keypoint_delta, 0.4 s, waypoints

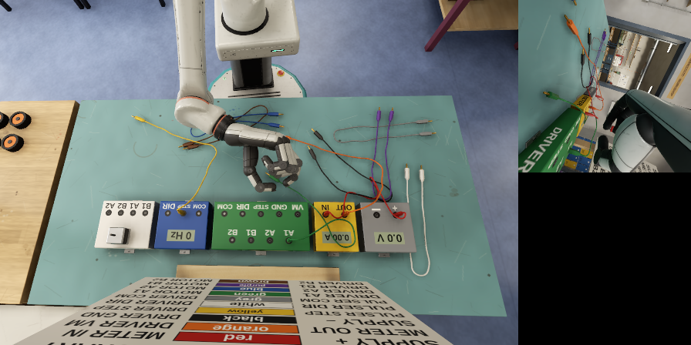R 25 645 170, 31 34 -89, 95 -9 29, 4, tips 24 48 155, 25 86 157, 9 62 106, -14 57 93, -31 56 84. Base. Camera 774, -4 95 32, 100 5 0

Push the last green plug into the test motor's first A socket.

R451484511573548562564544578t500500500i500500500m500500500r500500500l500500500 B500500500
